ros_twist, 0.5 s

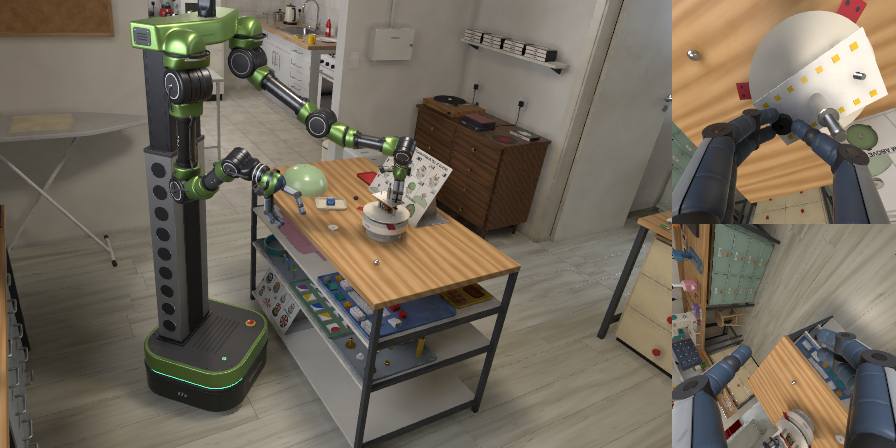R 505 -362 327, 62 -12 -78, -78 -1 -62, 72, tips 0 -45 145, 12 44 147, -12 44 147. L 739 238 187, 2 -7 -100, -23 97 -7, 14, tips 0 16 144, 12 -14 145, -12 -15 146. Base. Camera 1010 -1755 1093, -22 86 -47, 95 29 9

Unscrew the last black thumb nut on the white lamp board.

right_twist: {linear: {x: 0.000, y: 0.000, z: 0.000}, angular: {x: 0.00, y: 0.00, z: 0.00}}
right_gripper: {position: 0.073}
right_thumb: {thumb_x: 0.000, thumb_y: 0.000, thumb_z: 0.000}
right_index: {index_x: 0.000, index_y: 0.000, index_z: 0.000}
right_middle: {middle_x: 0.000, middle_y: 0.000, middle_z: 0.000}
left_twist: {linear: {x: 0.002, y: -0.001, z: 0.000}, angular: {x: -0.01, y: 0.00, z: -1.98}}
left_gripper: {position: 0.021}
left_thumb: {thumb_x: 0.000, thumb_y: 0.013, thumb_z: 0.002}
left_index: {index_x: 0.000, index_y: -0.010, index_z: 0.002}
left_middle: {middle_x: 0.000, middle_y: -0.011, middle_z: 0.002}
cmd_vel: {linear: {x: 0.000, y: 0.000}, angular: {z: 0.000}}
